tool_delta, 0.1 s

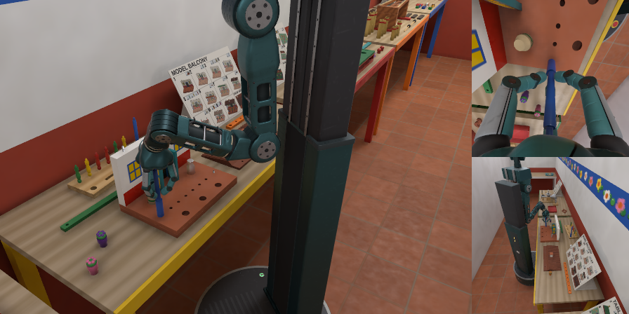R -219 653 875, -3 100 -1, 60 1 -80, 17, tips 0 -16 152, 15 8 152, -15 8 152. Base. Camera 774, 0 53 85, 100 0 0

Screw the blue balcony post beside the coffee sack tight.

R500500500499500483501t500500500i500500500m500500500 B500500500
